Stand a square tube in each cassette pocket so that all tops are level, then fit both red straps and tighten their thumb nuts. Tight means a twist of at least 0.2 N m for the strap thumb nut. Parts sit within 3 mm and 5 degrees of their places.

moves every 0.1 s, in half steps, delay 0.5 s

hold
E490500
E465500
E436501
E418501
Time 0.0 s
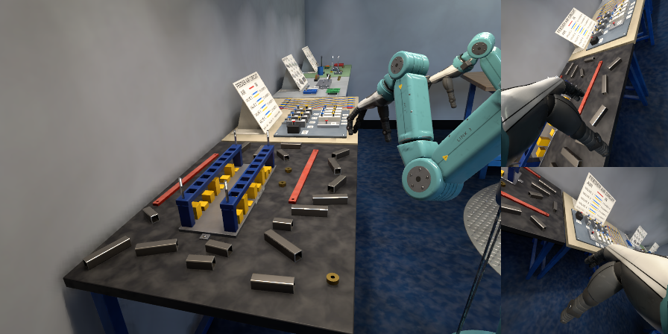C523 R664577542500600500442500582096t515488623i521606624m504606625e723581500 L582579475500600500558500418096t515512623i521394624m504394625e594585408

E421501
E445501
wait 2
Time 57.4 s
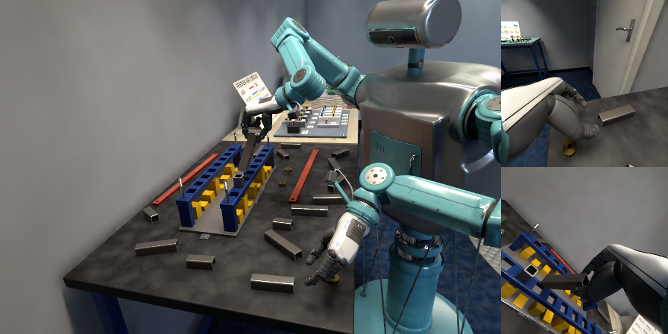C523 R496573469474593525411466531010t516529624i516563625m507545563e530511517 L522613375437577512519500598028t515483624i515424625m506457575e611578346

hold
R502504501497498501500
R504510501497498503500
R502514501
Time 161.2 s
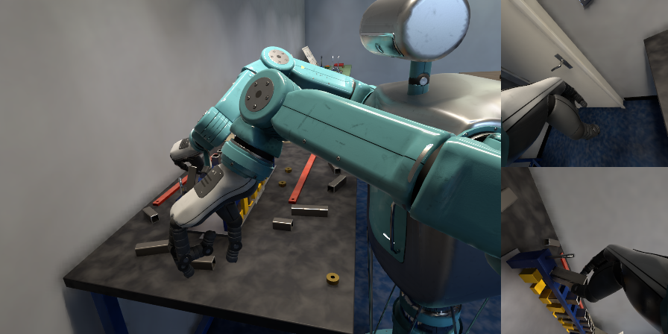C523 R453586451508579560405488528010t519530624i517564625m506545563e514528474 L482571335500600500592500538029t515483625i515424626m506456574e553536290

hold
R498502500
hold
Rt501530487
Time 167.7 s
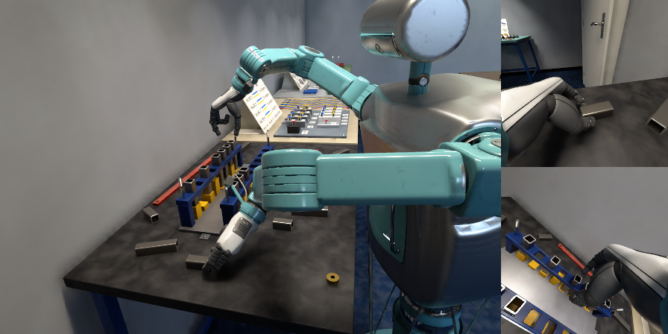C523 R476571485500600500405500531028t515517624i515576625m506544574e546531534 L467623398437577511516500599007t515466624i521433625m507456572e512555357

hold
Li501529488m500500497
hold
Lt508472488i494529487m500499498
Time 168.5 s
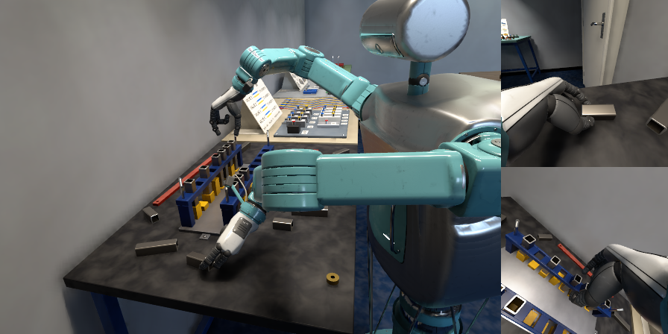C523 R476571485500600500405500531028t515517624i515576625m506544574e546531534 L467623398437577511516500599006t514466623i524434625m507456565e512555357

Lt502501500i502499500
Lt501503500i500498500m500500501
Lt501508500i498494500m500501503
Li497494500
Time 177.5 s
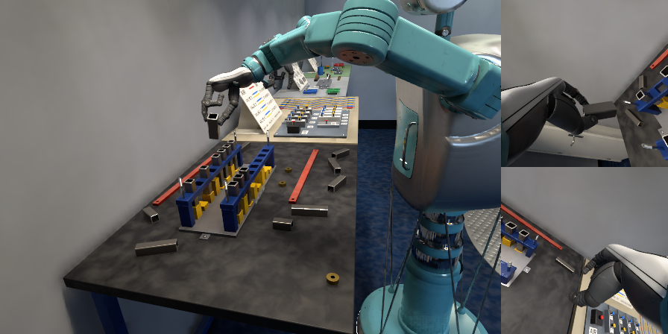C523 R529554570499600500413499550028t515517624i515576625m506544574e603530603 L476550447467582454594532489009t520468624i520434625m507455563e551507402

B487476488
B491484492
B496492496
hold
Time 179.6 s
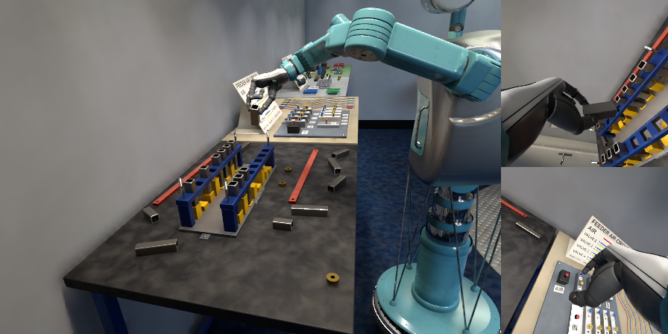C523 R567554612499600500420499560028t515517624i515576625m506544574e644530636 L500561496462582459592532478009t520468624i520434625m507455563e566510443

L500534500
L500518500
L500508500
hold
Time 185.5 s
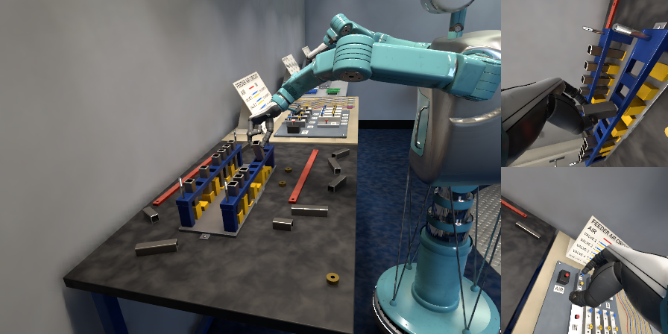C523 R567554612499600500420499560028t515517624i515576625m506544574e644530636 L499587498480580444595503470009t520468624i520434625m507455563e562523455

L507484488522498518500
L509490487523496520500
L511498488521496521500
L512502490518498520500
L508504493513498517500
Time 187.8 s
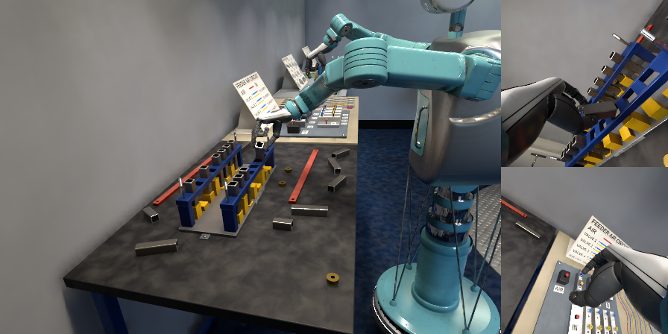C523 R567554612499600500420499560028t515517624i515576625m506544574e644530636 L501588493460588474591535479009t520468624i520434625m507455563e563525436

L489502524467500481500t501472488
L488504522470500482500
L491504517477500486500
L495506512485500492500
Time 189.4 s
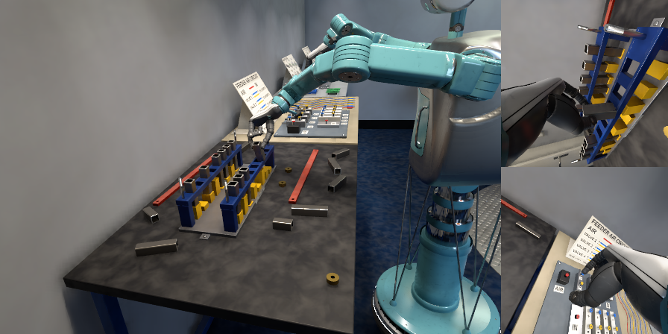C523 R567554612499600500420499560028t515517624i515576625m506544574e644530636 L499589498480577440596503471009t518468623i520434625m507455563e562524459

hold
hold
L501490498507502504500
L502482493515502508500
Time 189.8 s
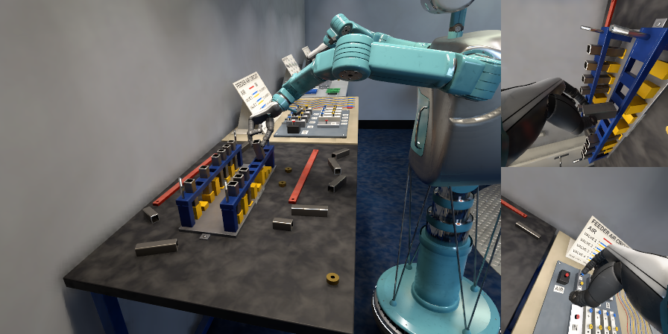C523 R567554612499600500420499560028t515517624i515576625m506544574e644530636 L499587498480578440596503471009t519468624i520434625m507455563e562523458

L504478486523500514500
L506482484529500519500
L507490483531500520500
L510496484529498520500
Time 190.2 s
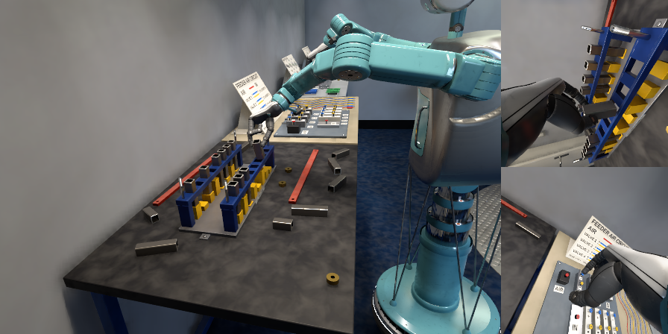C523 R567554612499600500420499560028t515517624i515576625m506544574e644530636 L499587498479578441596503471009t521468624i520434625m507455563e562523458

L511502486524498518500
L509504489519498515500
L507504494511498509500
hold
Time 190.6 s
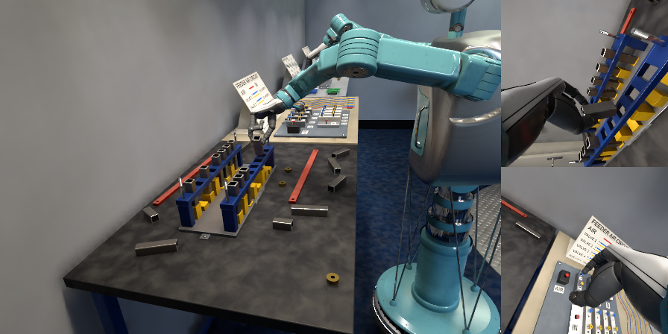C523 R567554612499600500420499560028t515517624i515576625m506544574e644530636 L500583496470584455594519472009t521468624i520434625m507455563e563520449

L500500500501500502500t501472488
hold
hold
hold
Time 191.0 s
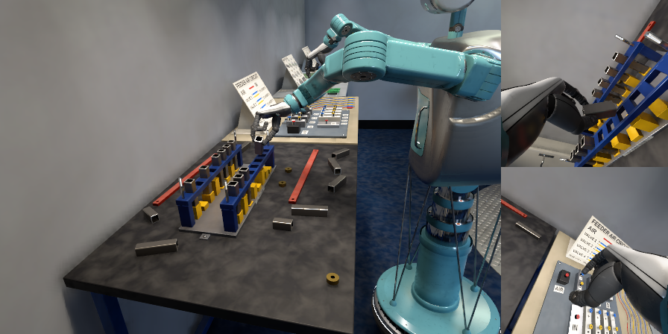C523 R567554612499600500420499560028t515517624i515576625m506544574e644530636 L501583494460586469591535478009t521468624i520434625m507455563e563521439

L500510500503500497500e500498500
L498518501505502494500
L498520501
L499514498
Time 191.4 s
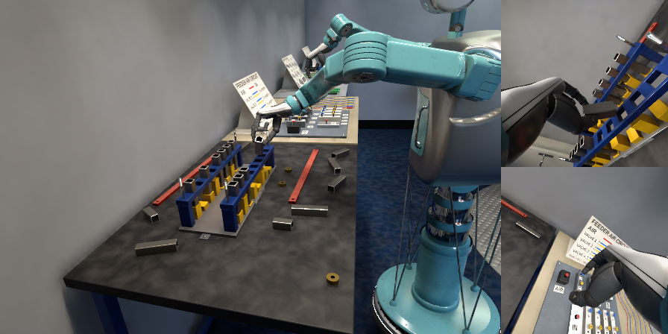C523 R567554612499600500420499560028t515517624i515576625m506544574e644530636 L501584494459586469591536478009t520468624i520434625m507455563e563522438

L503508497
L505504494
L505502490
L505500488498500499500
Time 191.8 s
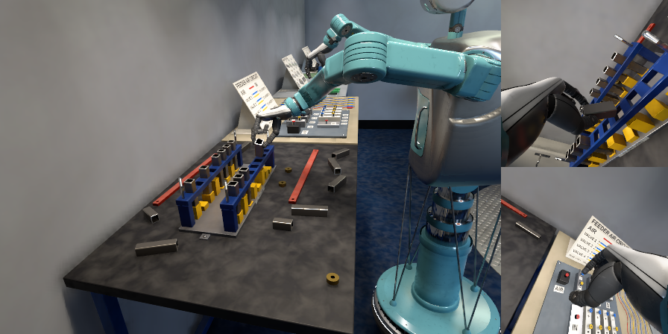C523 R567554612499600500420499560028t515517624i515576625m506544574e644530636 L501586494461587471591534478009t520468624i520434625m507455563e563522438

L502496499488500493500
L498496513475500487500
L492498523468500483500
L489500524467500481500
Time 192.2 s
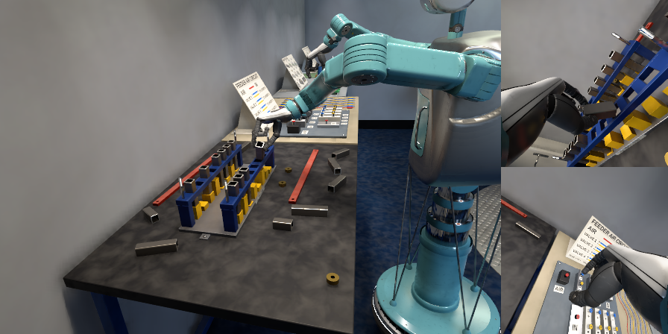C523 R567554612499600500420499560028t515517624i515576625m506544574e644530636 L501588493461587471591534478009t520468624i520434625m507455563e563523438

L489502524466500479500
L488504522467502481500
L491504519477502486500
L495506512488500493500
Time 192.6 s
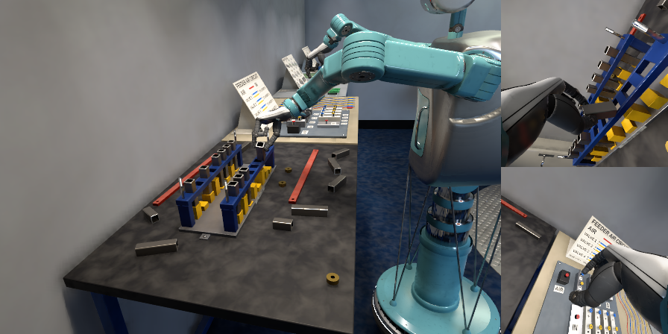C523 R567554612499600500420499560028t515517624i515576625m506544574e644530636 L502588493466586461593525475009t520468624i520434625m507455563e563522441

L497506505495500497500
L499506502
L498506501
hold
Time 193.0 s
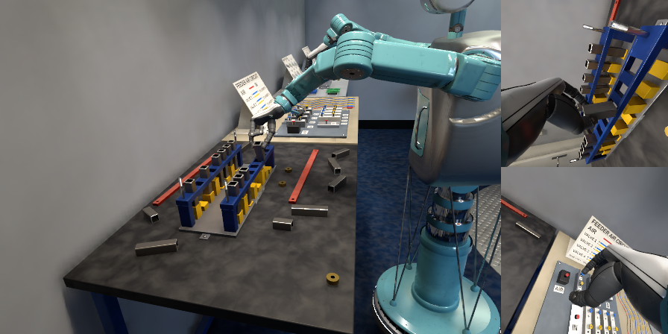C523 R567554612499600500420499560028t515517624i515576625m506544574e644530636 L500588497478578442595505471009t520468624i520434625m507455563e562522455

hold
hold
L500496500
L500488500
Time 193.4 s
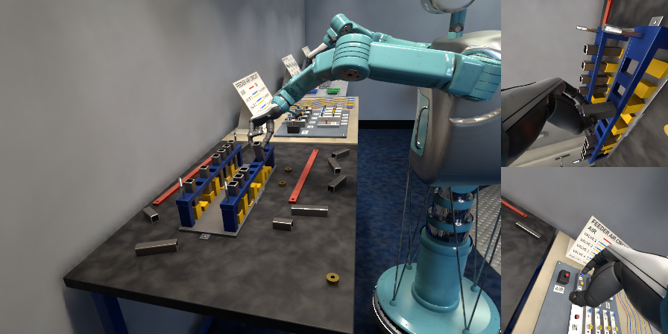C523 R567553612499600500420499560028t515517624i515576625m506544574e644530636 L499589498479576439596502470009t520468624i520434625m507455563e562523460

L499484498
L501484498
hold
L500494500
hold
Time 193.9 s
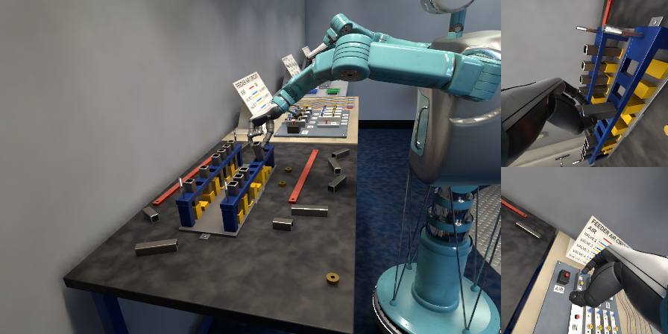C523 R567554612499600500420499560028t515517624i515576625m506544574e644530636 L499589498480576439596502470009t519468624i520434625m507455563e562523460

hold
hold
L499494498507500504500
L500488494517502509500
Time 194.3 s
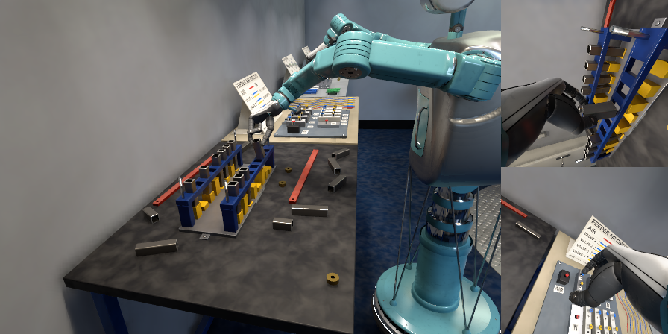C523 R567554612499600500420499560028t515517624i515576625m506544574e644530636 L499586498479577439595502470009t520468624i520434625m507455563e563522459

L503486489527502513500
L506488486534502517500
L507494483535500519500
L509500483533498519500
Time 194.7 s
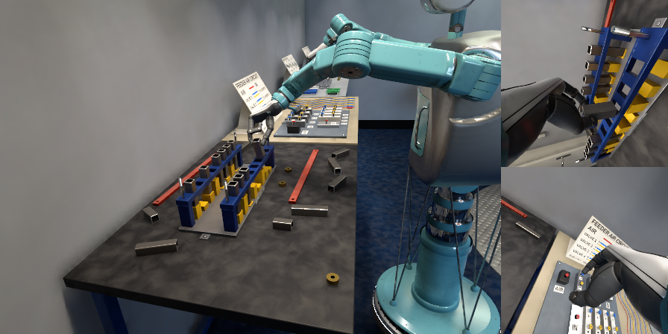C523 R567554612499600500420499560028t515517624i515576625m506544574e644530636 L499586498479577439595502470009t520468624i520434625m507455563e563522459

L510504484529498519500
L509504489524498516500
L507504494513498509500
L503502497
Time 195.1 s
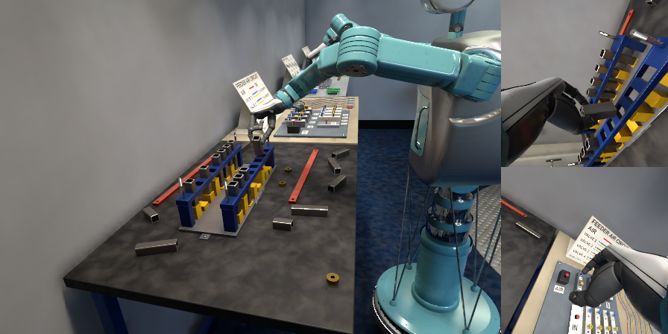C523 R567554612499600500420499560028t515517624i515576625m506544574e644530636 L499583496470585456594519471009t520468624i520434625m507455563e563519449

L499500498501500502500
hold
hold
hold
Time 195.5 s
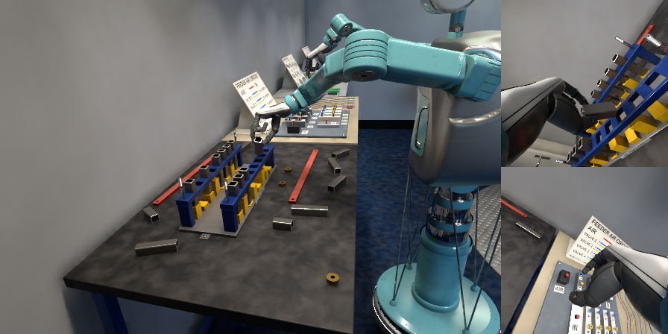C523 R567554612499600500420499560028t515517624i515576625m506544574e644530636 L501584494460587471591534477009t520468624i520434625m507455563e563521438

L502508499503502497500
L501514498507502496500
L501516498
L499514498
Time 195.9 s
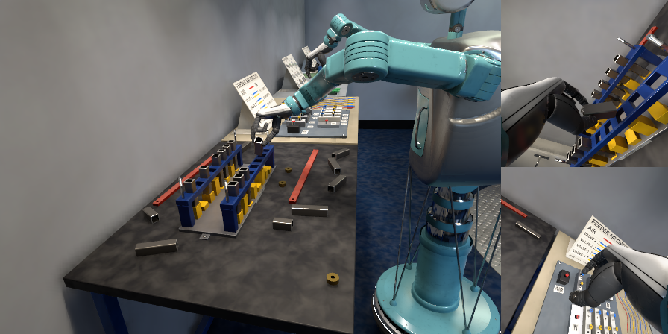C523 R567554612499600500420499560028t515517624i515576625m506544574e644530636 L501584494459587473591536478009t520468624i520434625m507455563e564521437

L501508498
L503502495
L507500489
L507500488499500498500
L502498499488500493500
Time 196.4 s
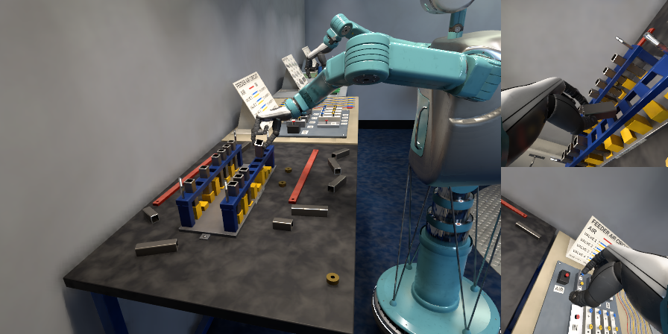C523 R567554612499600500420499560028t515517624i515576625m506544574e644530636 L501587494460589476591535479009t520468624i520434625m507455563e563523436

L496498514474500485500
L492496523467500481500
L489498524467500481500
L489500524467502481500
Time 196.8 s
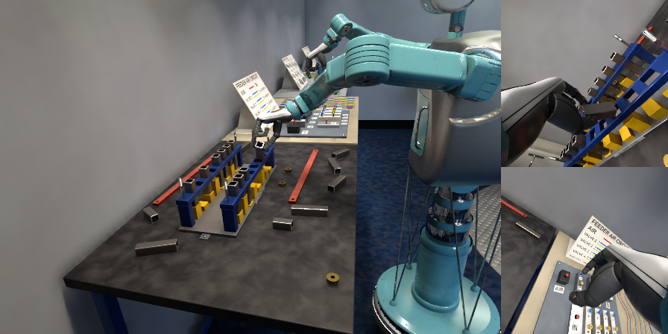C523 R567554612499600500420499560028t515517624i515576625m506544574e644530636 L502588493460589476591535478009t520468624i520434625m507455563e564523435

L488504522468502483500
L491504517475500487500
L495506512487500491500
L497506505495500497500
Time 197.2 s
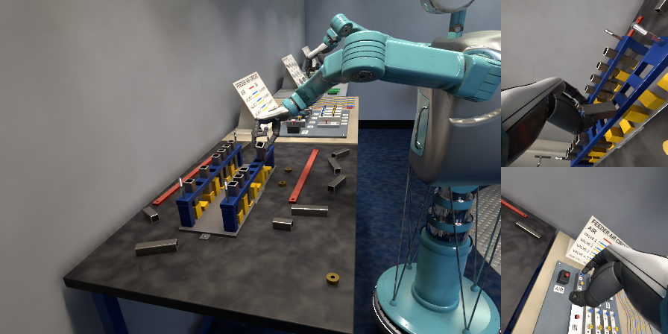C523 R567554612499600500420499560028t515517624i515576625m506544574e644530636 L501588494468587463594523474009t520468624i520434625m507455563e563521442

L499506502
L498506501
hold
hold
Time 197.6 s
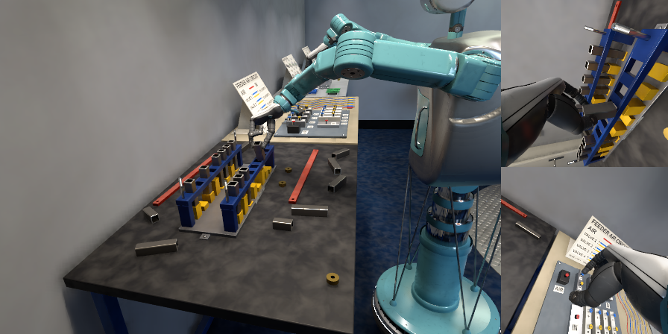C523 R567554612499600500420499560028t515517624i515576625m506544574e644530636 L499588497479580444595505471009t520468624i520434625m507455563e562522455

hold
L500496500
L500488500
L500484500
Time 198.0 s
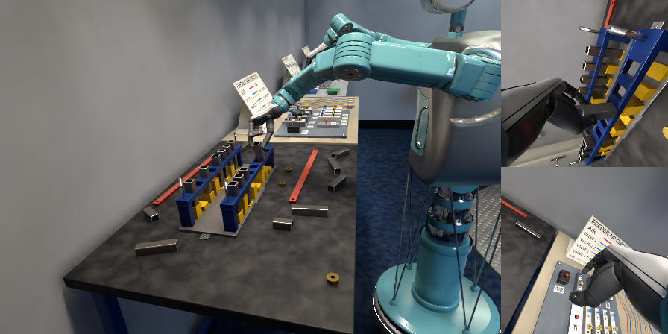C523 R567553612499600500420499560028t515517624i515576625m506544574e644530636 L499589498479579442595503471009t519468623i520434625m507455563e562523458

L502484499
hold
L500496500
hold
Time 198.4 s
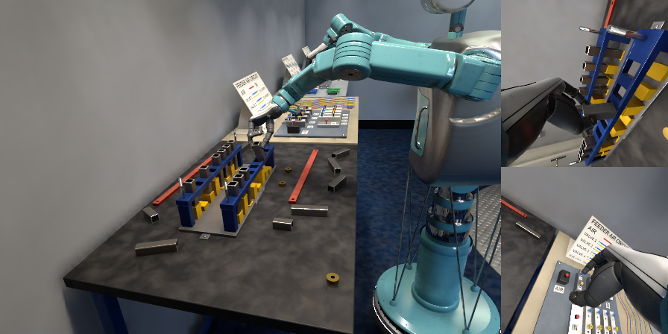C523 R567554612499600500420499560028t515517624i515576625m506544574e644530636 L499589498480579442595503470009t519468623i520434625m507455563e562523458

hold
hold
L499496496506498507500
L497496490513498517500
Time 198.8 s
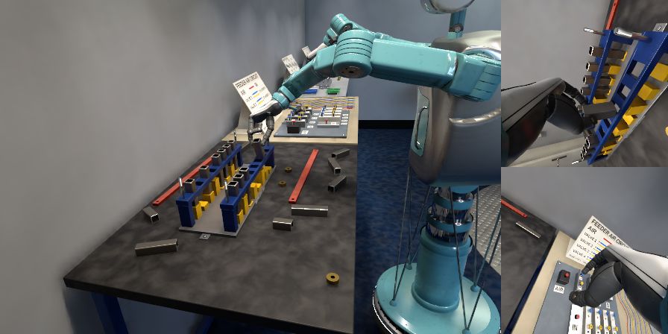C523 R567554612499600500420499560028t515517624i515576625m506544574e644530636 L499586498479579443595503470009t519468624i520434625m507455563e563521457

L500496485518496526500
L504498486519494530500
L507500489521492533500
L510502491519492534500
L512504492514494531500
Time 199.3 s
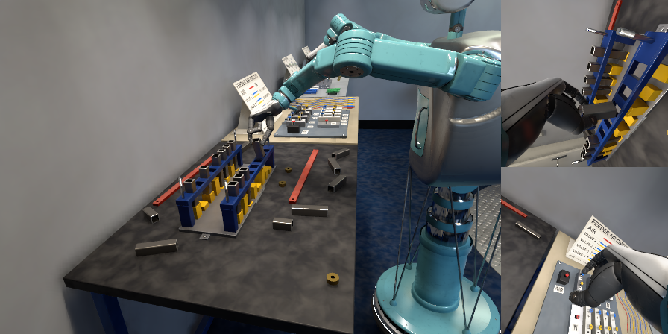C523 R567554612499600500420499560028t515517624i515576625m506544574e644530636 L499585498477580445596507471009t519468624i520434625m507455563e563521456

L513504494509494524500
L508504498505496515500
L504502501502498506500
hold
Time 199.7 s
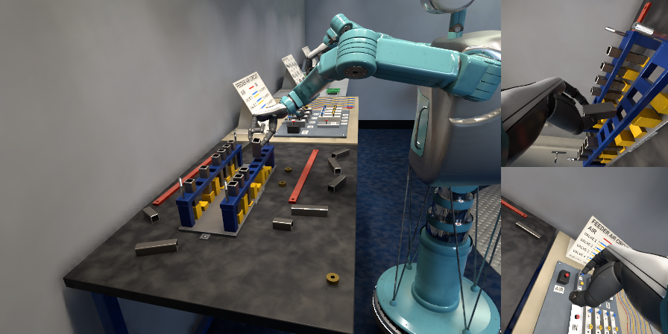C523 R567554612499600500420499560028t515517624i515576625m506544574e644530636 L499585496461580455592532478009t519468624i520434625m507455563e563521450

L500500500
hold
hold
L502508501495494504500
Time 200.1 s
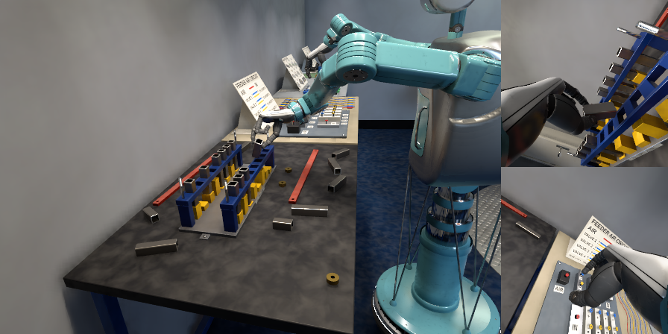C523 R567554612499600500420499560028t515517624i515576625m506544574e644530636 L501586495451576458587547483009t519468624i520434625m507455563e562523450

L506516505492490509500
L504518505
L502514501
L503508495
L504504493
L505500490
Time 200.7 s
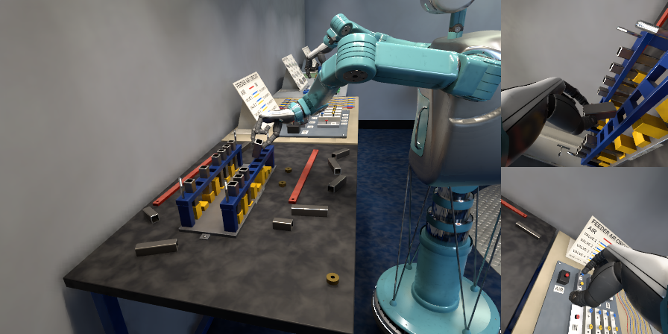C523 R567553612499600500420499560028t515517624i515576625m506544574e644530636 L501587495451575456587547484009t519468624i520434625m507455563e562523451

L505498490498498499500
L504498499488498493500
L499498511474500485500
L493500519467500481500
